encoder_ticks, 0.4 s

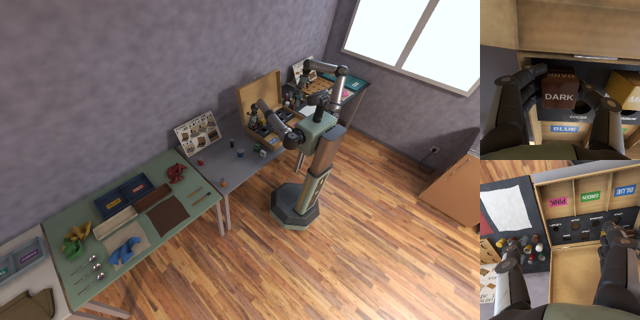R joints -20 146 27 92 -81 51 31, 499 -373 433, 0 0 -100, 0 100 0, 126, tips 0 -75 145, 23 74 147, 0 74 147, -23 74 147. L joints 91 -13 -139 25 -65 43 -127, 699 50 79, 1 0 -100, 7 -100 0, 46, tips 0 32 145, 23 -29 146, 0 -31 147, -23 -31 146. Torso joints 733. Base. Camera -627 1256 1618, 52 -40 -76, -62 -79 -1
1824,3715,2357,3100,1127,2632,2401,126,0,-75,145,23,74,147,0,74,147,-23,74,147,3087,1895,468,2332,1311,2542,597,46,0,32,145,23,-29,146,0,-31,147,-23,-31,146,733,0,0,2048

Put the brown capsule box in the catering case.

1824,3715,2357,3100,1127,2632,2401,126,0,-75,145,23,74,147,0,74,147,-23,74,147,3088,1897,472,2334,1310,2539,597,50,0,35,145,23,-32,146,0,-35,147,-23,-34,146,733,0,0,2048
